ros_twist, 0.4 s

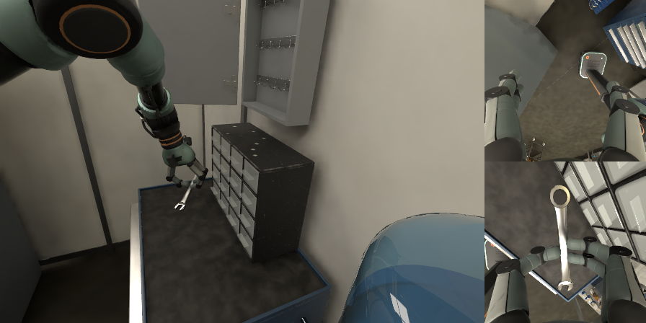R 451 -436 191, 22 -20 -95, 19 -95 25, 7, tips 0 -14 130, 12 10 131, -12 10 131. L 323 497 550, 0 0 -100, 0 -100 0, 126, tips 0 75 145, 12 -74 147, -12 -74 147. Camera -43 -774 547, 85 32 -42, 37 -93 5

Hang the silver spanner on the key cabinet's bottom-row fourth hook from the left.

right_twist: {linear: {x: 0.035, y: -0.008, z: 0.143}, angular: {x: -0.16, y: -0.49, z: -0.49}}
right_gripper: {position: 0.000}
right_thumb: {thumb_x: 0.000, thumb_y: 0.000, thumb_z: 0.000}
right_index: {index_x: 0.000, index_y: 0.000, index_z: 0.000}
right_middle: {middle_x: 0.000, middle_y: 0.000, middle_z: 0.000}
left_twist: {linear: {x: 0.000, y: 0.000, z: 0.000}, angular: {x: 0.00, y: 0.00, z: 0.00}}
left_gripper: {position: 0.126}
left_thumb: {thumb_x: 0.000, thumb_y: 0.000, thumb_z: 0.000}
left_index: {index_x: 0.000, index_y: 0.000, index_z: 0.000}
left_middle: {middle_x: 0.000, middle_y: 0.000, middle_z: 0.000}
